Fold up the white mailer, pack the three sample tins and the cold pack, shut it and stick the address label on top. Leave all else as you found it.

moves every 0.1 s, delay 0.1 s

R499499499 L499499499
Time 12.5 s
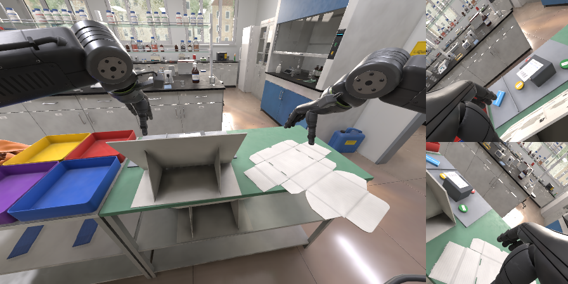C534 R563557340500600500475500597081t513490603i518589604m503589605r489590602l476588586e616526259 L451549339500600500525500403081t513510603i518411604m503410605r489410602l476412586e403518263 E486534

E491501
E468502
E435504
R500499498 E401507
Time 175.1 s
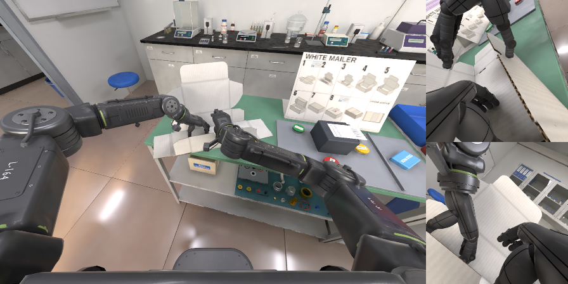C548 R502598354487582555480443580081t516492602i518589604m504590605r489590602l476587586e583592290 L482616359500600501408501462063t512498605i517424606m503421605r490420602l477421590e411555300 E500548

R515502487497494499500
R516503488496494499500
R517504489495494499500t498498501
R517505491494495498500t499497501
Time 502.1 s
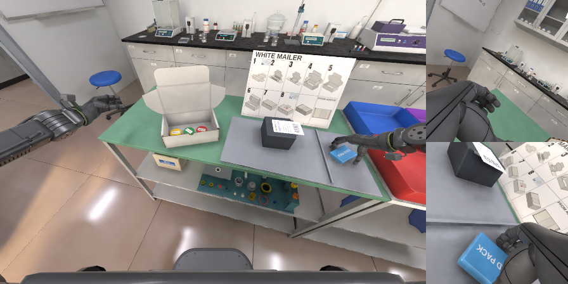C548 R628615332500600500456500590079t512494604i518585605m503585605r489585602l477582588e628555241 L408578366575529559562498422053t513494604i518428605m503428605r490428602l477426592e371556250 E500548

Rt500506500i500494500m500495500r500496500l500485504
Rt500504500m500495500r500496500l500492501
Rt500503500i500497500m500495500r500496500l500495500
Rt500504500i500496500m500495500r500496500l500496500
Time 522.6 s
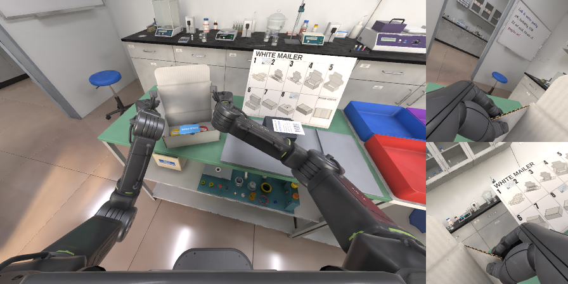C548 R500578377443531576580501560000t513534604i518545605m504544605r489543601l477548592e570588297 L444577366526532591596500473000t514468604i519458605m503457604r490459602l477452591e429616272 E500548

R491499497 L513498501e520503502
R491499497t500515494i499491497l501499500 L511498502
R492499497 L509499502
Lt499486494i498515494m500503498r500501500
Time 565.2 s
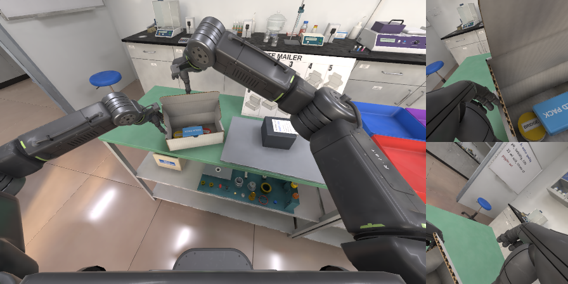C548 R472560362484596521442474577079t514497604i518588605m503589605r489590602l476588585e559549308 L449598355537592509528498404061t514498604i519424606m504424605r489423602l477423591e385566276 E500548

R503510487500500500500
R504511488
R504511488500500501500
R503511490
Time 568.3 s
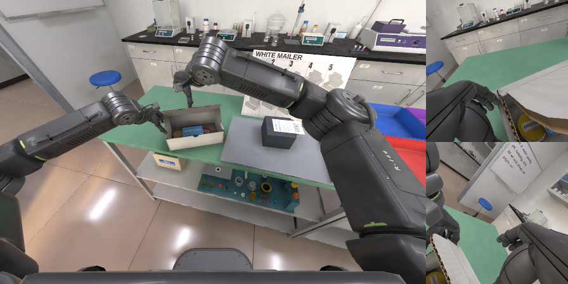C548 R474566355483596522442472576079t514497603i518588605m503589605r489590602l476588585e565550307 L449597355537592509528498404061t514498604i519424606m504424605r489423602l477423591e385566276 E500548

R503513491501500501500
R502514490502500501500
R502515491
R503514491502500501500t500498500
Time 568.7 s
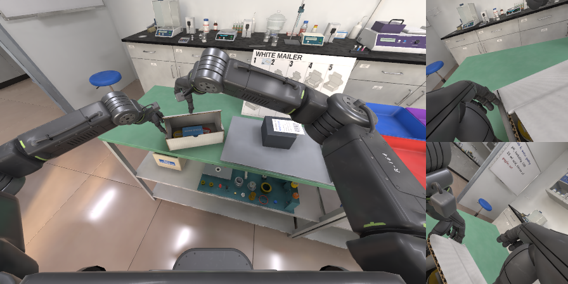C548 R474570352482595524442470576080t515496603i518588605m503589605r489590602l476588585e568553307 L449597355537592509528498404061t514498604i519424606m504424605r489423602l477423591e385566276 E500548

R503515492501500502500
R503515492501500502500
R503515492
R502516492501500501500t499499500
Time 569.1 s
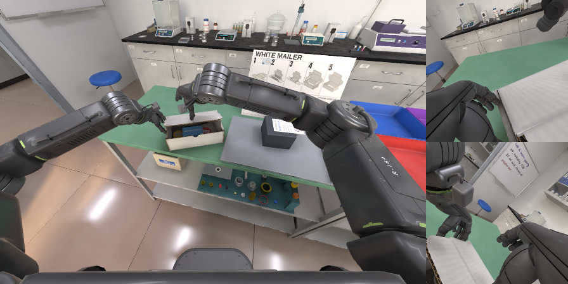C548 R475574349481595525443468576081t515495604i518588605m503589605r489590602l476588585e569556307 L449597355537592509528498404061t514498604i519424606m504424605r489423602l477423591e385566276 E500548

R502516493502500501500
R502516493
R503516494502500501500
R502516494502500501500
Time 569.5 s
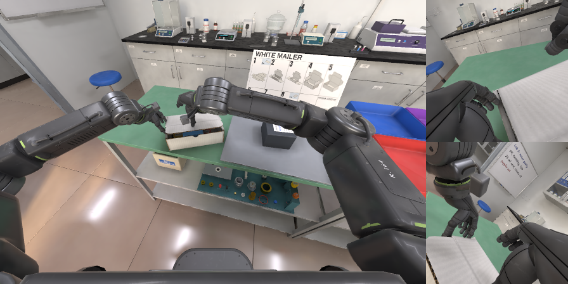C548 R475579347480594527443466575081t515496604i518588605m503589605r489590602l476588585e571560306 L449597355537592509528498404061t514498604i519424606m504424605r489423602l477423591e385566276 E500548

R502517495502500502500t499498499
R502518496502500502500
R502518497502500502500
R502518496503500502500
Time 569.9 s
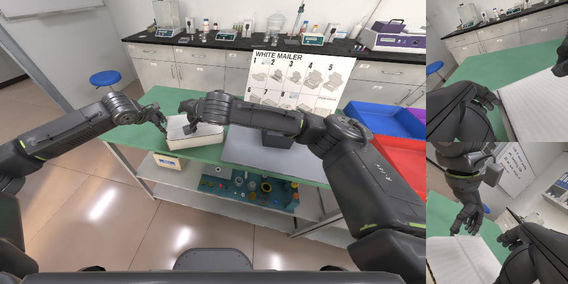C548 R476585345478593529444463574081t514496603i518588605m503589605r489590602l476588585e573566305 L449597355537592509528498404061t514498604i519424606m504424605r489423602l477423591e385566276 E500548

R502518496504500503500e506513495
R502518496504500503500
R502518497505500504500
R502518497507500506500
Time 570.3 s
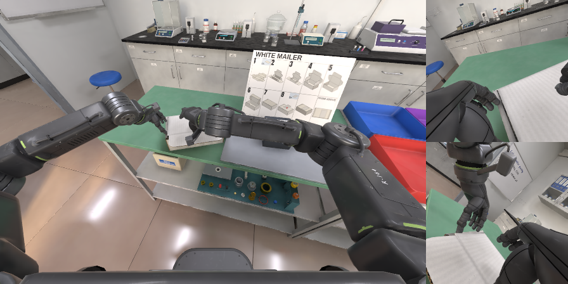C548 R476591344475591533445458573081t514495603i518588605m503589605r489590602l476588585e575571303 L449598355537592509528498404062t514498604i519424606m504424605r489423602l477423591e385566276 E500548

R502519499511500508500
R502518500513500510500
R502517505513500510500
R501515510511499508500
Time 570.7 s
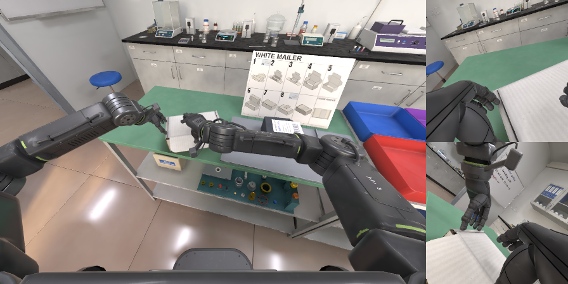C548 R476595344469585542449448568081t513496603i518588605m503589605r489590602l476588585e577578301 L449598355537592509528498404061t514497604i518423606m504424605r489423602l477423591e385566276 E500548

R500511512508500506500
R500507512
hold
hold
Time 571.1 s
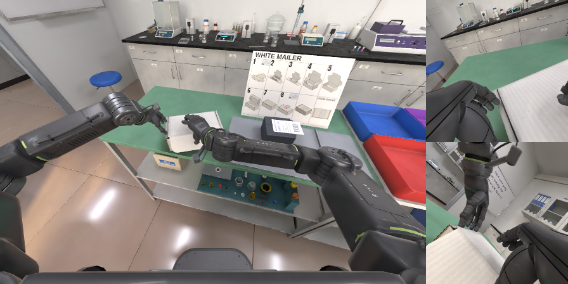C548 R476598346463579549453438563081t514494603i518588605m503589605r489590602l476588585e578584298 L449598355537592509528498404061t514497604i518423606m504424605r489423602l477423591e385566276 E500548

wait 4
Rt498501501
hold
Rt497502500
Rt497502500
hold
R500502503
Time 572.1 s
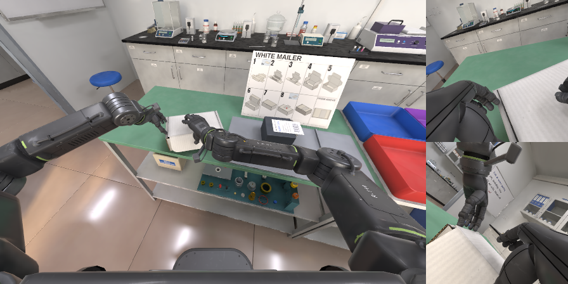C548 R476598347462578550453437562081t514492603i518588605m503589605r489590602l476588585e578585297 L449598355537592509528498404061t514497604i518423606m504424605r489423602l477423591e385566276 E500548

hold
Rt497502500
Rt496502500
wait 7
Rt496502501
Rt495502500
hold
hold
hold
hold
hold
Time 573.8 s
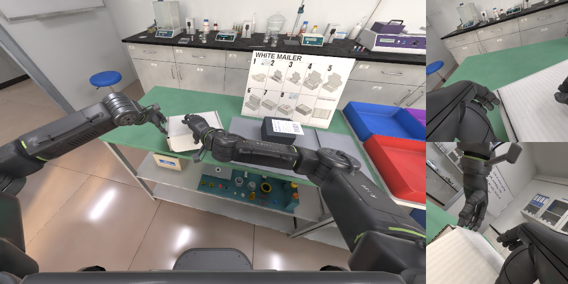C548 R476598347462578550453437562081t513493603i518588605m503589605r489590602l476588585e578585297 L449598355537592509528498404061t515497604i518423606m504424605r489423602l477423591e385566276 E500548

hold
hold
hold
hold
Rt495503500
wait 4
Rt495502500
hold
hold
hold
R501501504
R500500505
R500498506
R500497506
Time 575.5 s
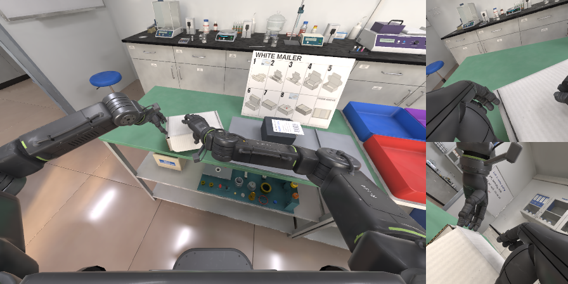C548 R476598348462578550453437563081t511492602i518588605m503589605r489590602l476588585e578585297 L449598355537592509528498404062t514497604i519422606m504424605r489423602l477423591e385566276 E500548

R500495506
R499493506
R499493506t499503501
R499493505 L502510500
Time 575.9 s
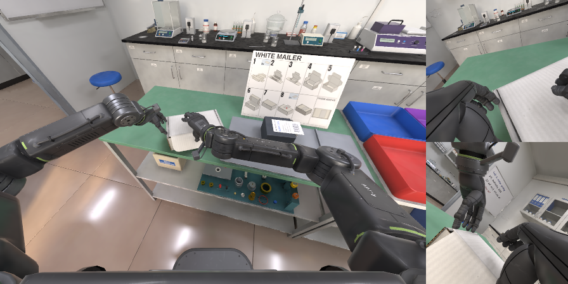C548 R476597349462578550453437562081t510492602i518588605m503589605r489590602l476588585e578584298 L449598355537592510528499404062t514497604i519422606m504424605r489423602l477423591e384566276 E500548

R499494504t500504501
hold
Rt500505501
R500499502
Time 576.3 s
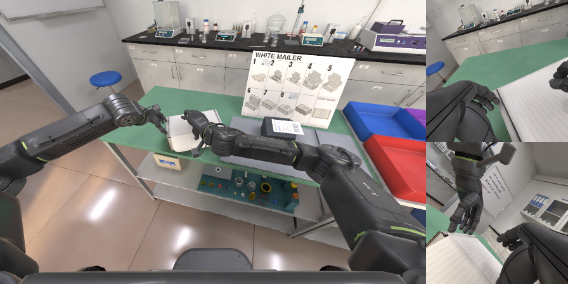C548 R476595350462578550453437562081t511491603i518588605m503589605r489590602l476588585e577583299 L449599355537592510528499404062t514498604i519422606m504424605r489423602l477423591e384566276 E500548

Rt500504501
hold
Rt500504501
hold
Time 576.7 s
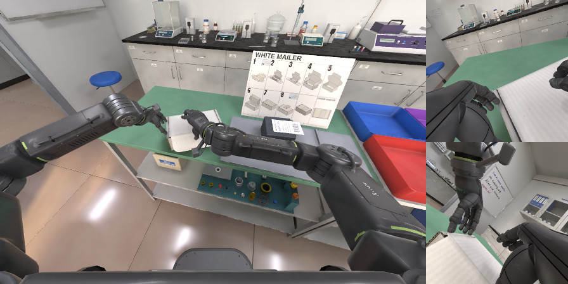C548 R476595350462578550453437562081t512490603i518588605m503589605r489590602l476588585e577582299 L449599355537592510528499404062t514498604i519422606m504424605r489423602l477423591e384566276 E500548

Rt501504501
hold
hold
hold
hold
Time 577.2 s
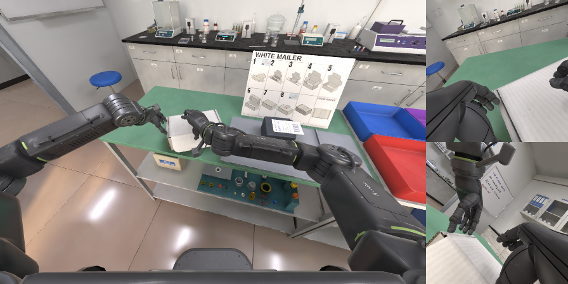C548 R476595350462578550453437562081t513490603i518588605m503589605r489590602l476588585e577582299 L449599355537592510528499404062t514498604i519422606m504424605r489423602l477423591e384566276 E500548

hold
hold
hold
hold
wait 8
